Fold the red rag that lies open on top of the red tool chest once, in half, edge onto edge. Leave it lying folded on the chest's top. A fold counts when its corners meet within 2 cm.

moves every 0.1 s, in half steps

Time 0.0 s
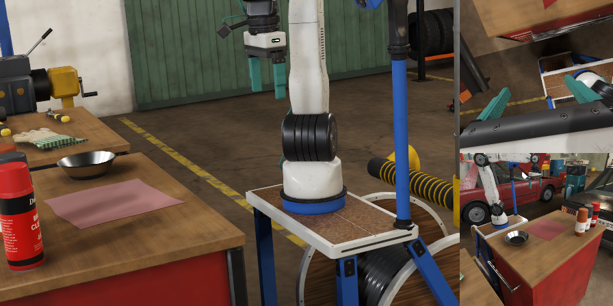C515 R513573633500600500464500593110

R500500500500500500493
R482506503
R453514507500498500487
R429522510500496500500
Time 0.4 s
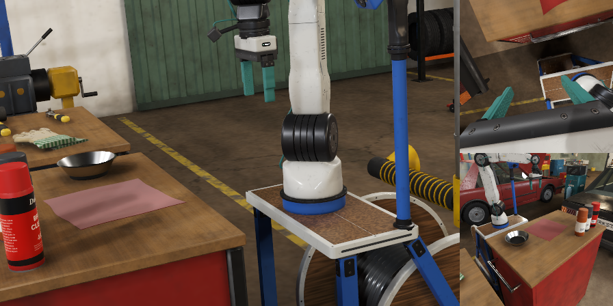C515 R506575634500600500462500593097

R414528511500496500493
R408530511500496500500
R405532510501496502494
R406534512501496502500
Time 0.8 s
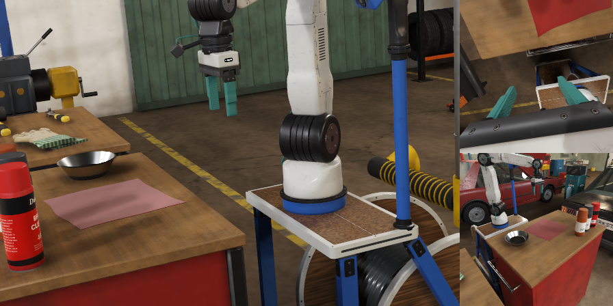C515 R485582636501600500460500591084

R406534512501496502493
R406536512501496502500
R407538509501496502493
R408538511499496503500
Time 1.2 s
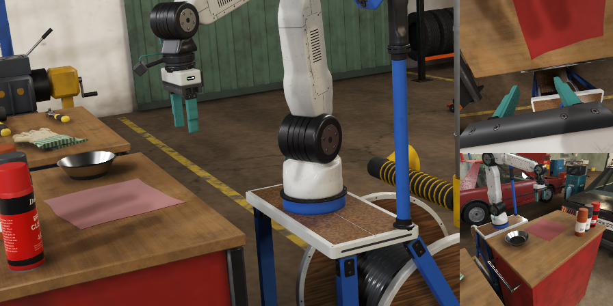C515 R465590639501600500457500590070

R408540511499496503494
R410542510500496500500
R412546510500496500500
R414548511501496502500
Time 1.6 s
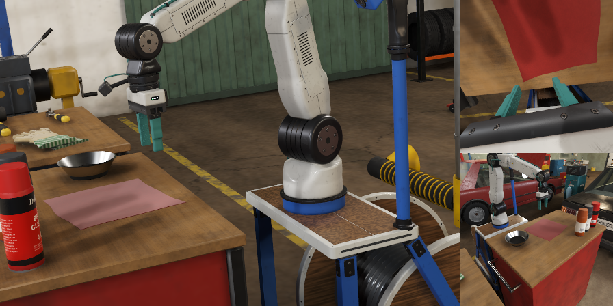C515 R445600642501600500454501589064

R416550510501496502500
R416556510501496502500
R420560509501496502500
R428562508501496502500
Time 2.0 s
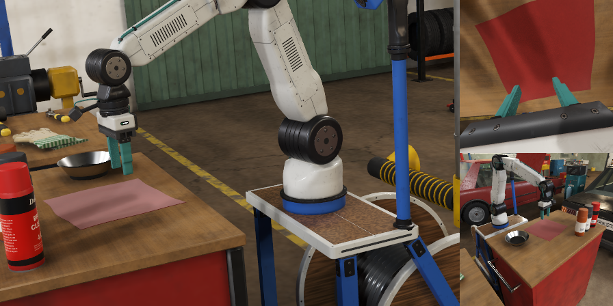C515 R427612644501600500451500587064

R439562508499496503500
R455556506
R471544502500498500500
R485526501
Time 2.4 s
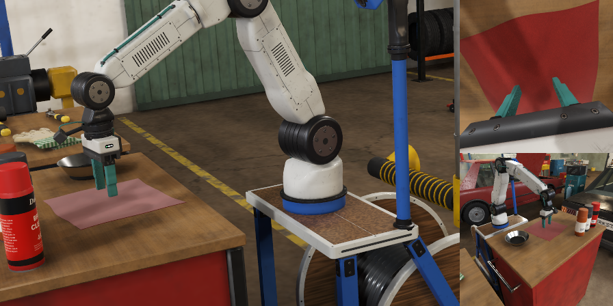C515 R418624646501600500449500586064

R494510500
hold
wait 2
R500502500
R502506499
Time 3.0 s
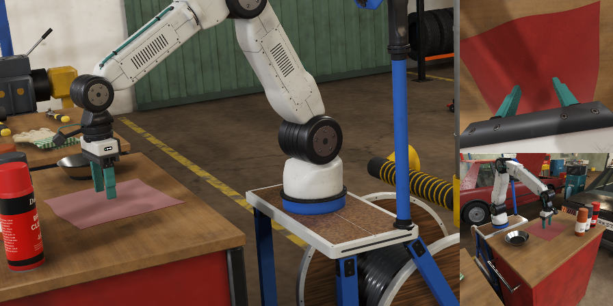C515 R417624646500600500449500586064

R503510501
R503510501
R502510499
R504510499
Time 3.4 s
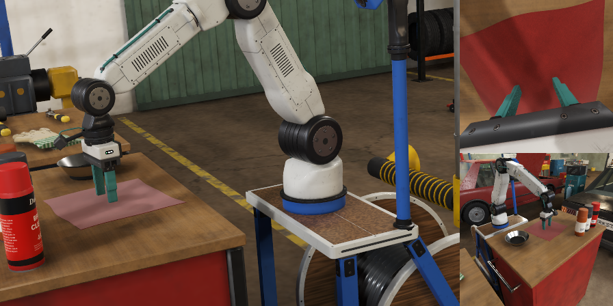C515 R418627646500600500449500586064

R503510501
R500510500
R500510500
R500508500
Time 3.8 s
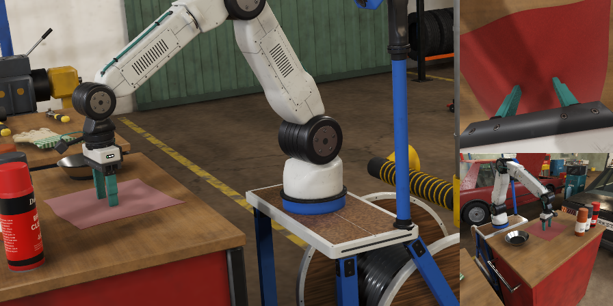C515 R418628646500600500449500586064

R500500500
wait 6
R500502500500500500494
hold
hold
hold
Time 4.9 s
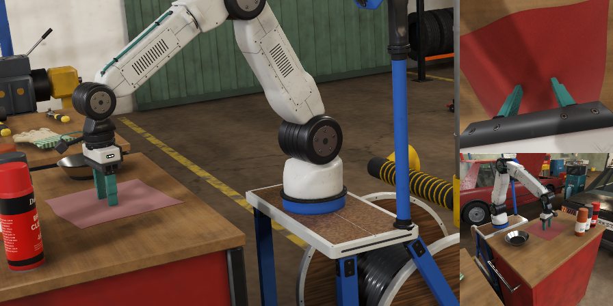C515 R418628646500600500449500586058

R500502500500500500494
hold
R500502500500500500494
hold
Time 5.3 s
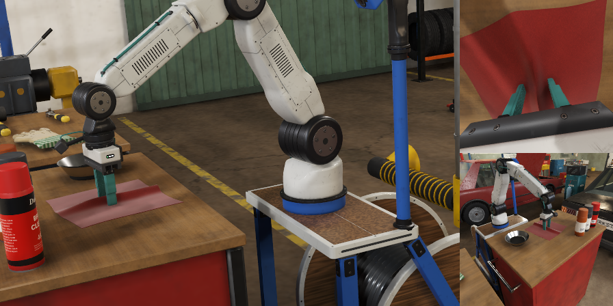C515 R418628646500600500449500586046

R500502500500500500494
hold
R502502499500500500494
hold
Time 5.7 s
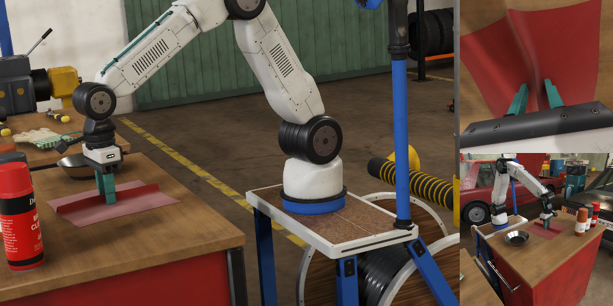C515 R418628646500600500449500586034

R500502500500500500494
hold
R500502500500500500494
hold
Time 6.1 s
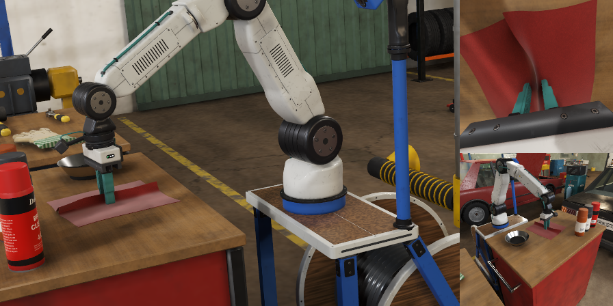C515 R418628646500600500449500586022

R501502502500500500494
hold
R500502500500500500494
hold
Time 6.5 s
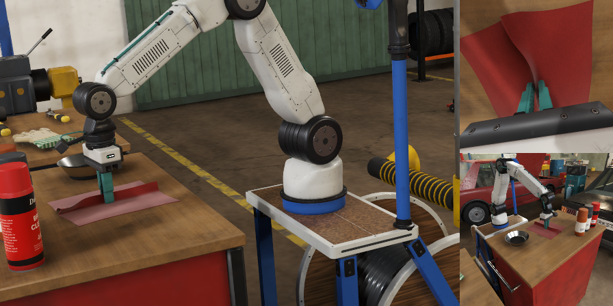C515 R418628646500600500449500586010

R500502500500500500497
hold
R500502500500500500497
hold
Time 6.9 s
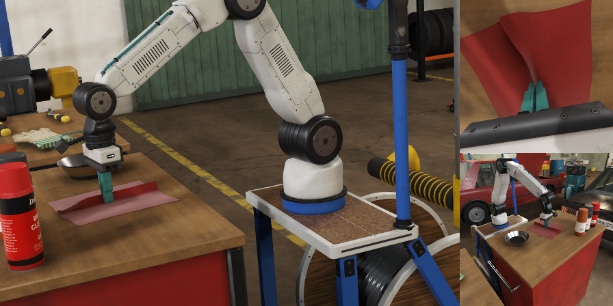C515 R418628646500600500449500586002

hold
hold
hold
R504474494501500502504
R510444486499502503500
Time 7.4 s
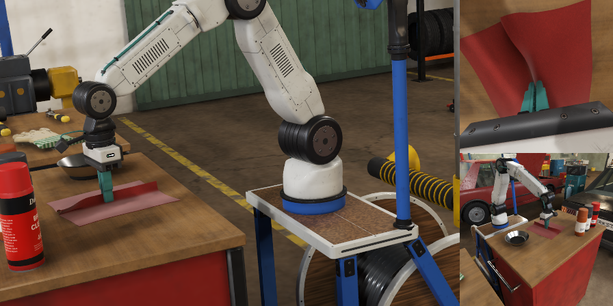C515 R418626645499600500449500586002

R515424477497502503500
R518418470497502503500
R524420457496502506500
R531432446496502506500
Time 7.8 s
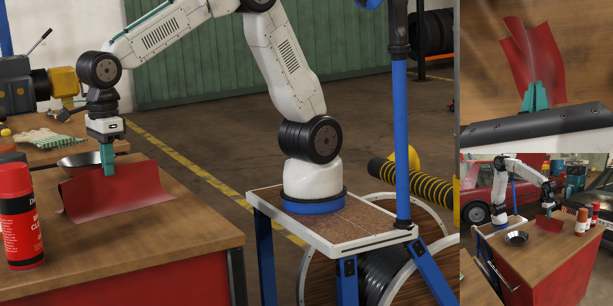C515 R422609638496600498451500587002

R538452437500504506500
R545470427507504508500
R550488422516506509500
R550502422525506510500
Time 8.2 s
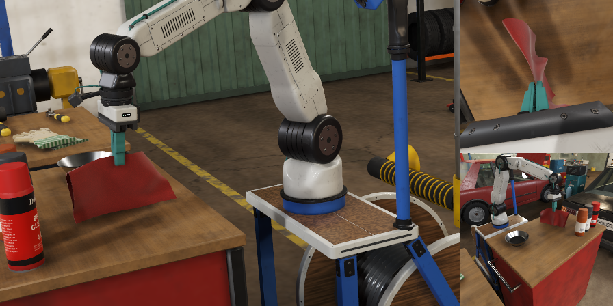C515 R432601622490599504454492589002

R548520424530506510500
R547538431532506511500
R541556440531506510500
R535566446526504507500
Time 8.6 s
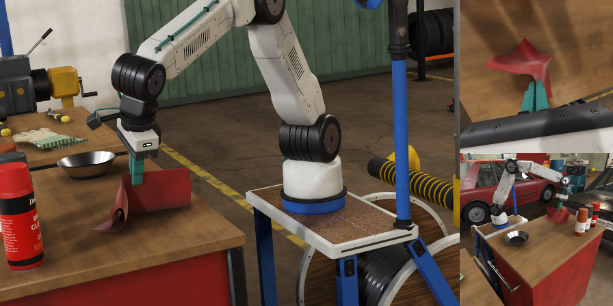C515 R442609606483594528460467586002

R532572449524502506500
R530568450519502506500
R526556456515502505500
R521538464512502504500
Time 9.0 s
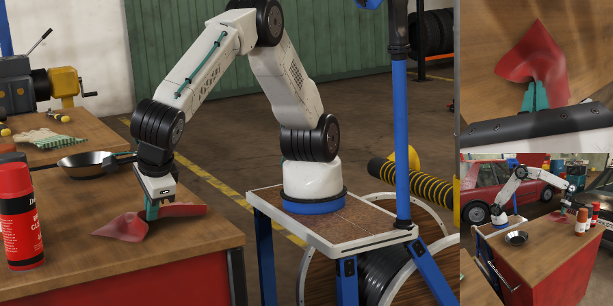C515 R449624595480588543463453580002

R511520479507502502500
hold
hold
hold
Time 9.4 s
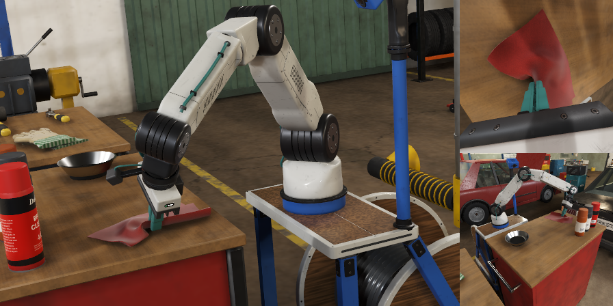C515 R450626593479587546464450579002

hold
R500500500500500500512
hold
hold
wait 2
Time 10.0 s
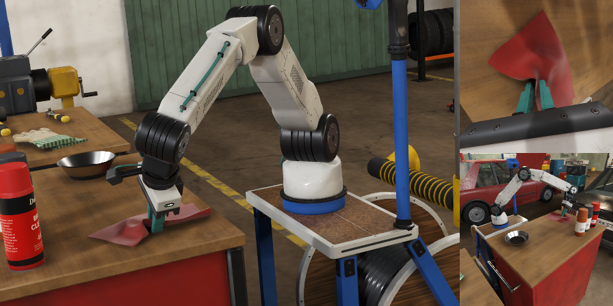C515 R450626593479587546464450579014

hold
R503490497
R507474491
R510456488492500497520
R510440488479500491500
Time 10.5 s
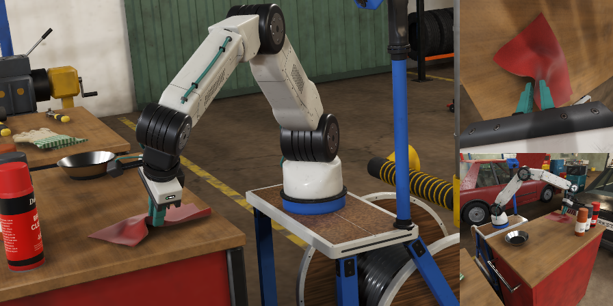C515 R451621591480588544464452580014

R508428499472500487540
R506424515469500486500
R502428529469500486540
R498436539471500485520
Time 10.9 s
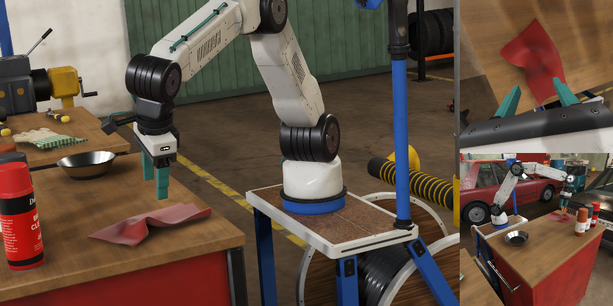C515 R453605593489597522460475588066

R495450538471500485514
R497464531469500486500
R499478520476500488500
R499490509489500493500
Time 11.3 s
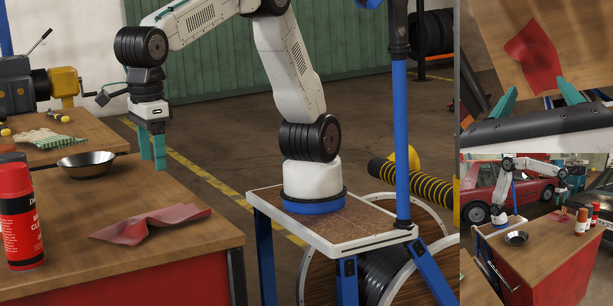C515 R452596600499600501459499591080

hold
hold
R506506498500514500500
R512510498500530500500
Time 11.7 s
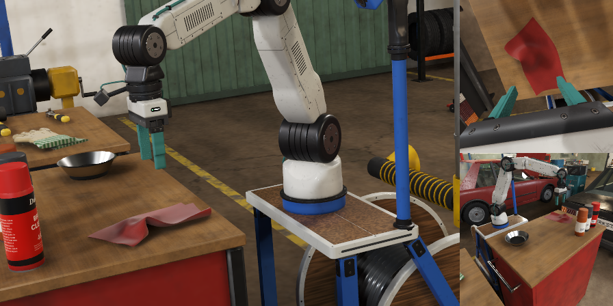C515 R452597600500600500463500593080

R516514496500534500500
R515516494500534500500
R517520494500536500500
R519522495500536500503
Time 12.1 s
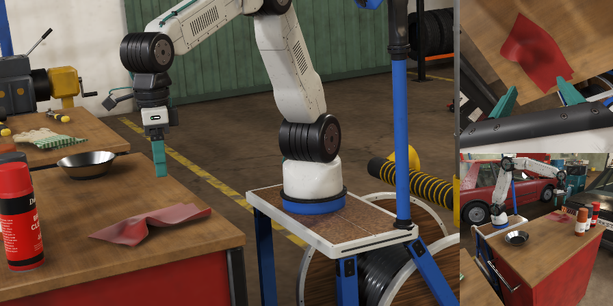C515 R456600599500600500489500599080

R519524495500534500500
R519528495500534500500
R519532493500534500500
R517532494500534500500
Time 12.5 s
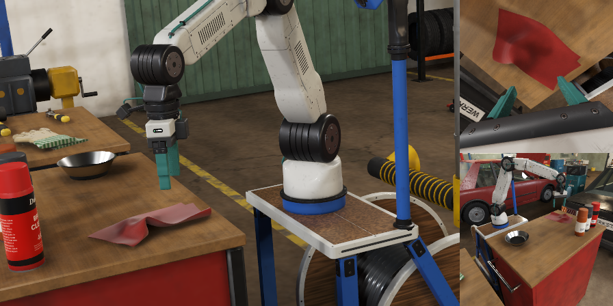C515 R460607598500600500516500599083

R515534494500534500500
R514534497500534500500
R510532498500534500500
R506528498500534500500
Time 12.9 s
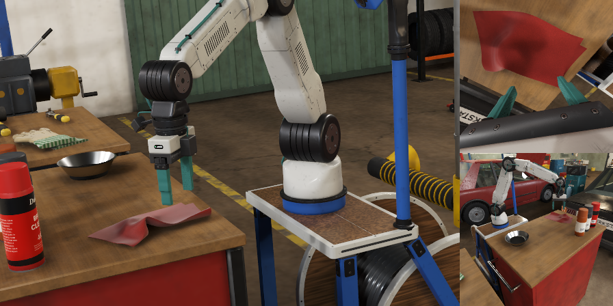C515 R463614597500600500542500591083

R504526499500534500500
R504524499500534500500
R502520499500534500500
R503516501500534500500
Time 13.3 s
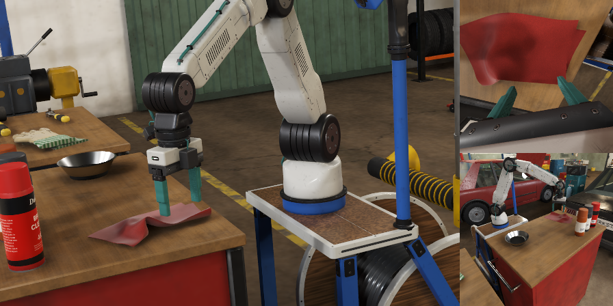C515 R464620596500600501565500576083

R503512501500534500500
R500512500500532500500
R500514500498520501500
R500514500
